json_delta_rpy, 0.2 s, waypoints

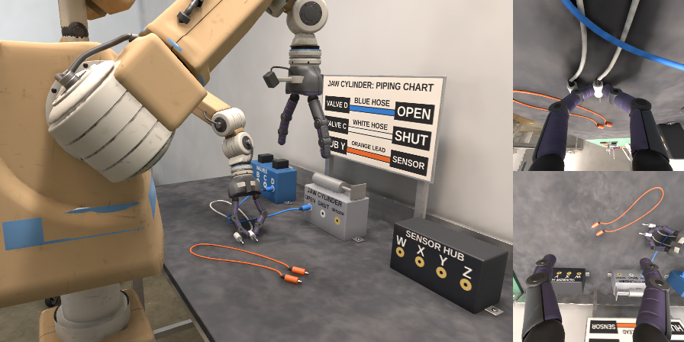R 404 -67 290, 0 0 -100, 0 100 0, 126, tips 0 -74 146, 0 74 147. L 412 161 16, -5 -43 -90, 99 -12 0, 9, tips 0 13 146, 0 -13 146. Base. Camera -28 -675 426, 46 85 -25, 88 -48 1

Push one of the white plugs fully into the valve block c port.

{"right": {"position": {"x": 0.1, "y": -0.1, "z": -0.1}, "rotation": {"roll": 0.1, "pitch": -0.1, "yaw": 0.0}}, "left": {"position": {"x": -0.2, "y": 0.5, "z": 1.4}, "rotation": {"roll": 0.1, "pitch": 0.1, "yaw": 0.0}, "grip": 0.00, "thumb": {"thumb_x": 0.0, "thumb_y": -12.0, "thumb_z": -5.0}, "index": {"index_x": 0.0, "index_y": 16.0, "index_z": -7.0}}, "base": {"forward": 0.2, "left": 0.0, "turn_left": 0.0}}
